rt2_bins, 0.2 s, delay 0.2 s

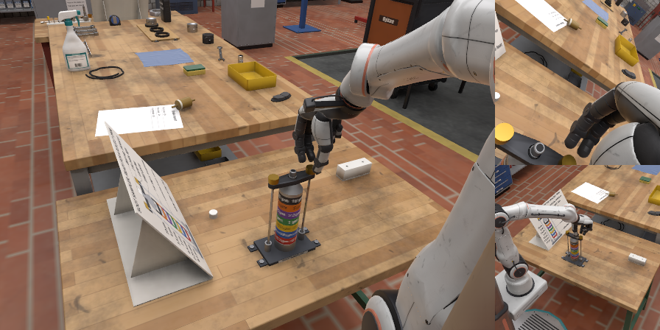R 527 -110 268, -1 -1 -100, 100 -3 -1, 31, tips 21 40 176, 34 93 178, 9 92 178, -14 57 94, -30 56 84. Base. Camera -100 295 725, 78 -30 -55, -34 -94 3

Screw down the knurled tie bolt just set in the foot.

0 127 128 128 129 127 158 197 128 128 128 128 128 128 128 128 128 128 128 128 128 128 128 128 128 128
